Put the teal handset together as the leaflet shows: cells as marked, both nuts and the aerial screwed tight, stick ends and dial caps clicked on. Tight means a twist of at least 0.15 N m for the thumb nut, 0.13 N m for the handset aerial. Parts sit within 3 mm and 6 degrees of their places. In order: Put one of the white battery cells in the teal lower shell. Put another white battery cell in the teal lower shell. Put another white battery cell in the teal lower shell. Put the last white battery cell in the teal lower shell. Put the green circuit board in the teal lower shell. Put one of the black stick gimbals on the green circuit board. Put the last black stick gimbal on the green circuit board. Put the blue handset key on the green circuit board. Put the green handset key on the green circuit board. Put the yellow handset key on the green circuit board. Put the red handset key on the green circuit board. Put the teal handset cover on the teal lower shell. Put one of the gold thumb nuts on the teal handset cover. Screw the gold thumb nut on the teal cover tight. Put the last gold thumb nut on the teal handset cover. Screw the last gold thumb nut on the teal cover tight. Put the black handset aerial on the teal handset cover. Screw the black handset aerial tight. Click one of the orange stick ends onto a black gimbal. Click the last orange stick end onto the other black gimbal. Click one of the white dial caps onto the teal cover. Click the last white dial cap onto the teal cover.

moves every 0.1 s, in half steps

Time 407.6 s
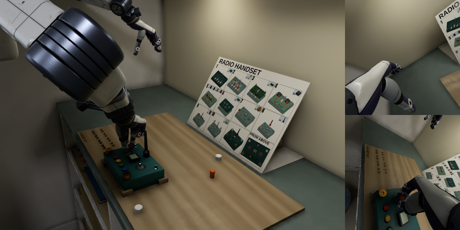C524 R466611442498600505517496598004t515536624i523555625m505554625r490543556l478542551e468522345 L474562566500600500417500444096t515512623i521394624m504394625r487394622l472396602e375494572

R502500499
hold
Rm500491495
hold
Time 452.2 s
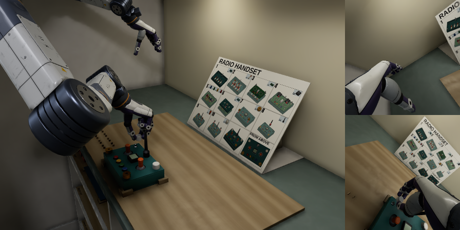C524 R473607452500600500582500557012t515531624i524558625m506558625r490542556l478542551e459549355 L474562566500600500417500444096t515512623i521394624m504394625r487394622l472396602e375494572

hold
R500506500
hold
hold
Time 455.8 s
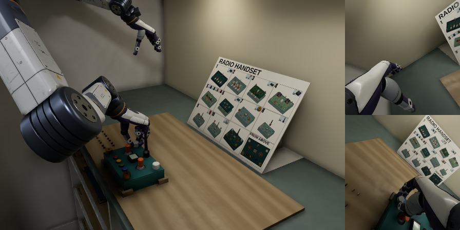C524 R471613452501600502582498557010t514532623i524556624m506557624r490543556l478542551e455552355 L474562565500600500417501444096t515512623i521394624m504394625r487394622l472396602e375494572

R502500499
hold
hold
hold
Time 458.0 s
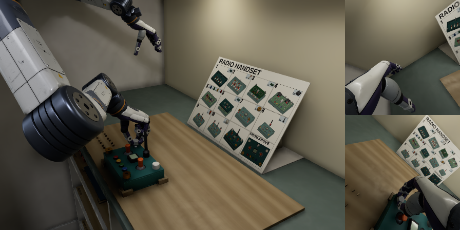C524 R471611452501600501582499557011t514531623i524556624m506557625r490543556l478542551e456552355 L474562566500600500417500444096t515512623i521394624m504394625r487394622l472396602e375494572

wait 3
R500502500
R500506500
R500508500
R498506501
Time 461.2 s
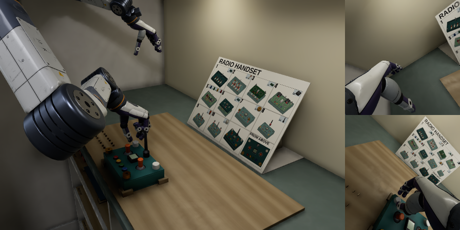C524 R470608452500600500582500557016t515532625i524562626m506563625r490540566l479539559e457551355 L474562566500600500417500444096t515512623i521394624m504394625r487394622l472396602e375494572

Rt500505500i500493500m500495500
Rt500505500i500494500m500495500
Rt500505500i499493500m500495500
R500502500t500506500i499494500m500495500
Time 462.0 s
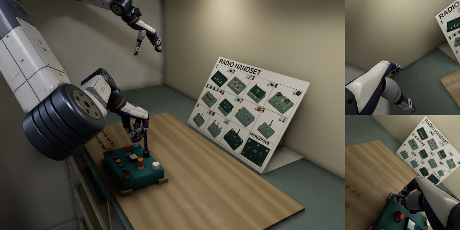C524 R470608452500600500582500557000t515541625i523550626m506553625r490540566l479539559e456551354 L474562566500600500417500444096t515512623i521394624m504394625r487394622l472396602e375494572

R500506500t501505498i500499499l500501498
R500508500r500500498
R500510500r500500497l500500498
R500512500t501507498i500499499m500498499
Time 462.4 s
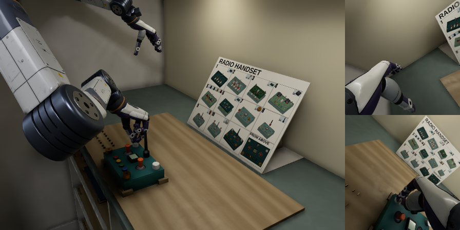C524 R470609452500600500582499557000t514541625i523548625m506552624r490540563l479540557e456551355 L474562566500600500417500444096t515512623i521394624m504394625r487394622l472396602e375494572

R498516501t501509497i499496498l500500498
R499518498r500501498
R499520498
R499524498l500501499
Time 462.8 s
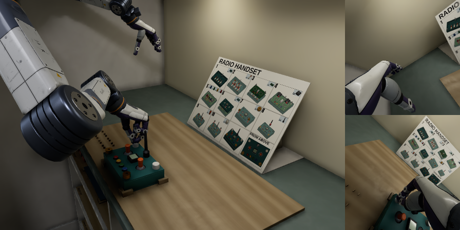C524 R470610452501600501582499557000t513541625i523547624m506551624r490541561l479540555e456551355 L474562566500600500417500444096t515512623i521394624m504394625r487394622l472396602e375494572

R502502501
R502502499
hold
hold
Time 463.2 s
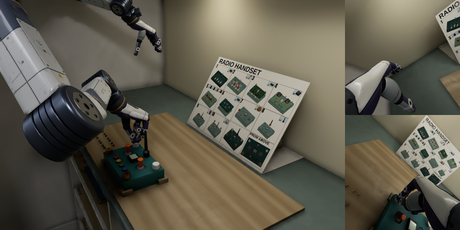C524 R470610452500600500582500557000t513541624i523546624m506551624r490541560l478541554e456552355 L475563566500600500417500444096t515512623i521394624m504394625r487394622l472396602e375495572

hold
hold
R499498498
R499492498
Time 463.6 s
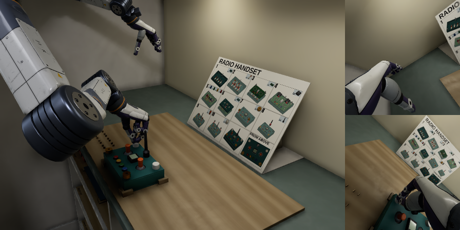C524 R470609452500600500582500557000t513541624i523546624m506551624r490541560l478541554e456551355 L474562566500600500417500444096t515512623i521394624m504394625r487394622l472396602e375494572

R499486498t502508498i500501500
R499484498t503509498
R500488500t503510497m499498499
Rr500500499l500500499
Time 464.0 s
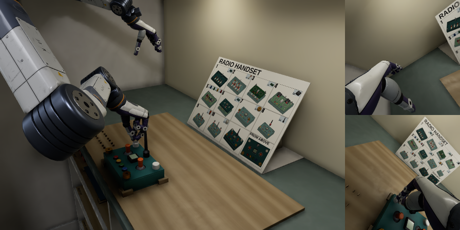C524 R470607452500600500582500557000t513542625i523547624m506552624r490541560l478541554e456551354 L474562566500600500417500444096t515512623i521394624m504394625r487394622l472396602e375494572

Ri499499499
R500500500t502510497m500497499r499501498l500500499
Rt502507498i500500499m500498500r500501498l500501498
Rt502504499i500501500m501500500l501500499
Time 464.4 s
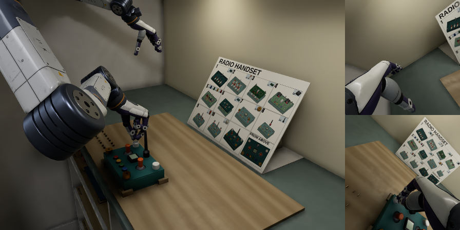C524 R470607452500600500582500557000t513542624i523547625m506552624r490542559l478541553e456551354 L475562566500600500417500444096t515512623i521394624m504394625r487394622l472396602e375494572

Rr500500501l501500501
Rt502503499i501502501r500499503l501499503
Rt502504498i501502500r500499503
Rt501504498r500499502
Rt501504498
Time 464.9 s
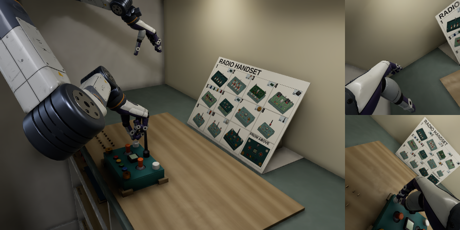C524 R470607452500600500582500557000t514542624i524550625m507553625r490541561l479540555e456551354 L474562566500600500417500444096t515512623i521394624m504394625r487394622l472396602e375494572

R500498500t501503499
R500492500t500495501i501507502m500506501r500500502l500499501
R500482500t500483501i502516501m501516501r500499503l500500502
R500472500t500477501i501522501m500517500r500499504l500500502
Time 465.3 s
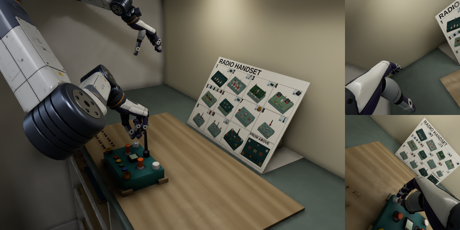C524 R470606452500600500582500557000t514540624i525554626m507556625r490541562l479540556e457550354 L474562566500600500417500444096t515512623i521394624m504394625r487394622l472396602e375494572

R502462499t500482500i499517500m499515500r500500502l500500502
R502438501500496500500t501491500i498510499r500500502l500500502
R505420503499490502500
R507416504499480502500l500499501
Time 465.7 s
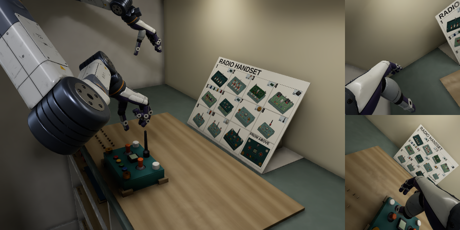C524 R471595452500600500581500559039t515520625i524574626m506574625r490540566l479540559e460547354 L474562566500600500417500444096t515512623i521394624m504394625r487394622l472396602e375494572

R509430504500476500500
R509456504500478500500
R507480502500484500500
hold
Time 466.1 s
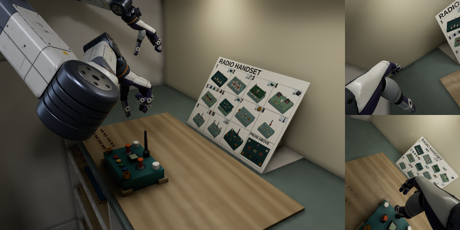C524 R472585453500600500572500569040t515520625i524574625m506574625r490540566l478539559e464540352 L474562566500600500417500444096t515512623i521394624m504394625r487394622l472396602e375494572

hold
hold
hold
hold
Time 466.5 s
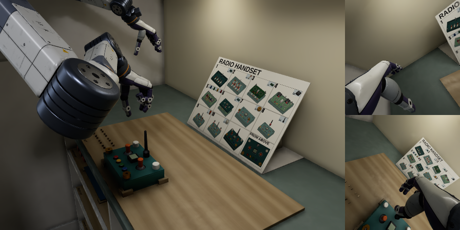C524 R472585453500600500571500570040t515520625i524574625m506574625r490540566l478539559e464540352 L474562566500600500417500444096t515512623i521394624m504394625r487394622l472396602e375494572

hold
hold
hold
hold
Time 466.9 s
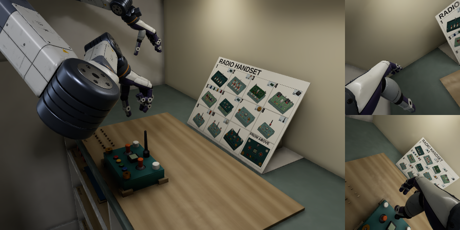C524 R472585453500600500571500570040t515520625i524574625m506574625r490540566l478539559e464540352 L474562566500600500417500444096t515512623i521394624m504394625r487394622l472396602e375494572

done
